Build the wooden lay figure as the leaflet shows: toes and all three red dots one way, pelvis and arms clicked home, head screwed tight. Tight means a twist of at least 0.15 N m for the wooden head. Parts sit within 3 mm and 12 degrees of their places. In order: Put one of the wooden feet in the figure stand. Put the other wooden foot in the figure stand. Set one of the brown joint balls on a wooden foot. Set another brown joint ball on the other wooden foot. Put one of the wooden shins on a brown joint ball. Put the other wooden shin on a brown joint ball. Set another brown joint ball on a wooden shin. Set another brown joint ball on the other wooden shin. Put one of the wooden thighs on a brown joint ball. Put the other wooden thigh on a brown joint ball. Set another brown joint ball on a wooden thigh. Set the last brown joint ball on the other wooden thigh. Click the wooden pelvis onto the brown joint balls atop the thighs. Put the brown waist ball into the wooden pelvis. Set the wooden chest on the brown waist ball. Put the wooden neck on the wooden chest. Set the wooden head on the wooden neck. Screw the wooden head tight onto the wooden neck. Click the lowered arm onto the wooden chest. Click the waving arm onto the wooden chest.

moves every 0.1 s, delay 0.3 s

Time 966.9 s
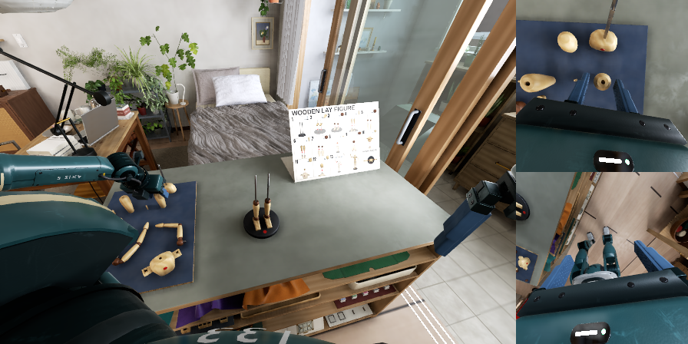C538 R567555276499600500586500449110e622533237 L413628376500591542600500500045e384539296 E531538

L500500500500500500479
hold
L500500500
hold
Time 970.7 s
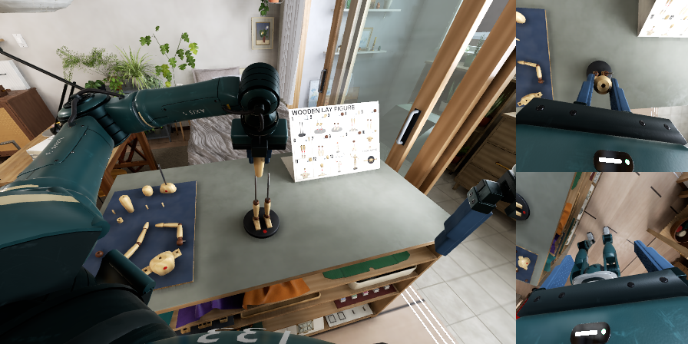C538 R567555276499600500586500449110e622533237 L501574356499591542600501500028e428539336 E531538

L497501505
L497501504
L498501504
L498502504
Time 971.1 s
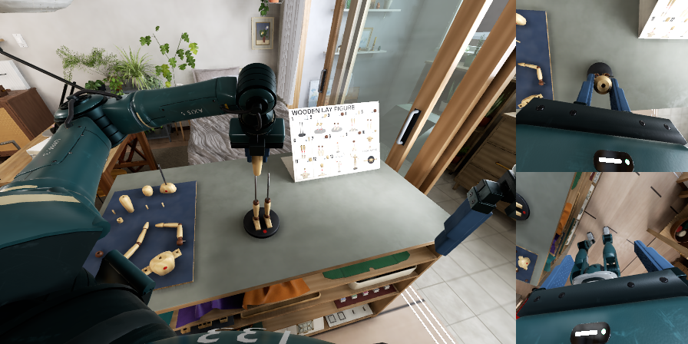C538 R567555276499600500586500449110e622533237 L499574358499591542600501500028e426539336 E531538

L499504503
L499505501500500499500
L500505500
L500504500
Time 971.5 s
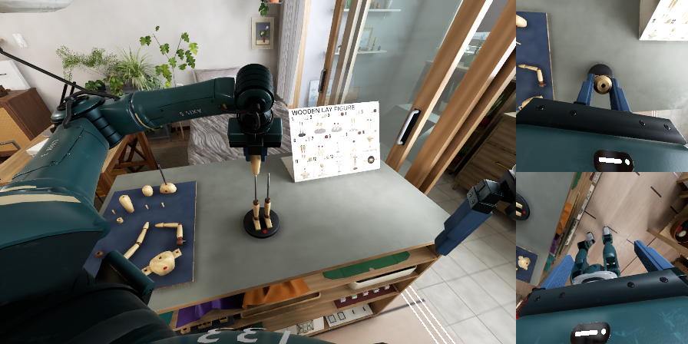C538 R567555276499600500586500449110e622533237 L498575359499591542600501500028e425539336 E531538

L500505500
L500505500e500498499
L500505500
hold
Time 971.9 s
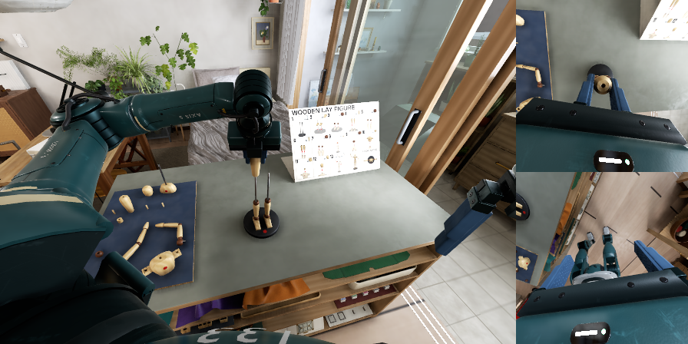C538 R567555276499600500586500449110e622533237 L498577359500591542600500500028e425540335 E531538

hold
hold
L500509500
L500519500
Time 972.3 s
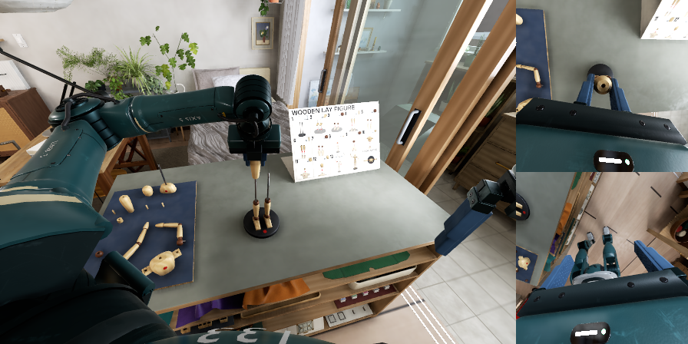C538 R567555276499600500586500449110e622533237 L498579359500591542600500500028e424540335 E531538

L500529500
L500534500
L500535500
L500533500
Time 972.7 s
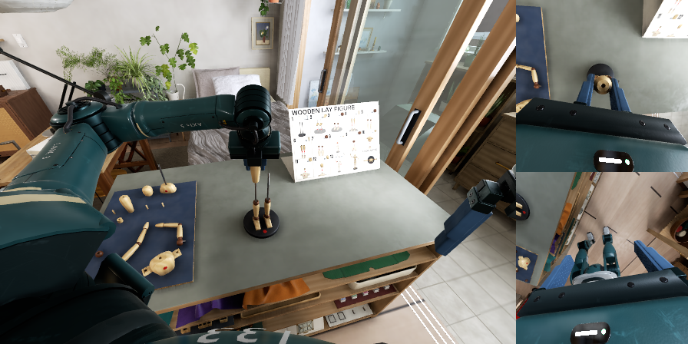C538 R567555276499600500586500449110e622533237 L498584359500591542600500500028e424542335 E531538

L500526500
L500518500
L500510500
L500504500500500500514
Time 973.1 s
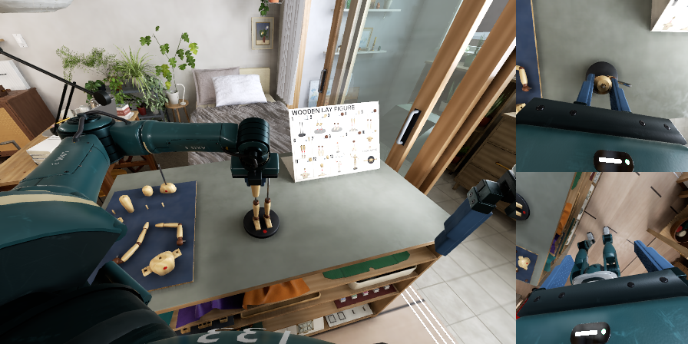C538 R567555276499600500586500449110e622533237 L498598359500591542600500500028e423547334 E531538

L500500500500500500508
hold
hold
hold
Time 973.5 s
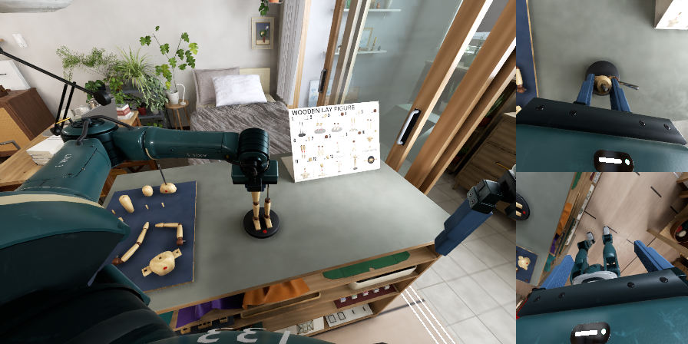C538 R567555276499600500586500449110e622533237 L498602359500591542600500500033e423549334 E531538

hold
L500490495
L499479490500500500509
L495467485e495486499
L488463485e488484496
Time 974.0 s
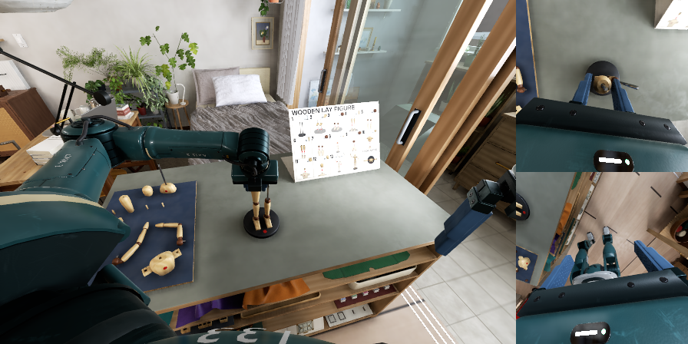C538 R567555276499600500586500449110e622533237 L498602359500591542600500500036e423549334 E531538

L471472491500502500500e472485486
L454487499500503501500
L445499504500503501500
L445505506500504500500
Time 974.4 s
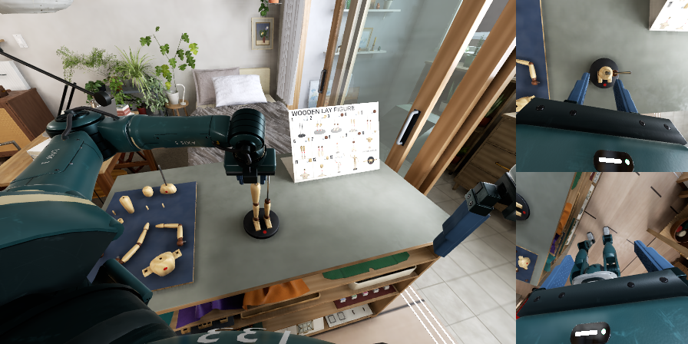C538 R567556276499600500586500449110e622534237 L495589353501591542600500499045e421545334 E531538

L446510506500504500500
L446512507500504501500
L446515507500503501500
L447517507500503500500
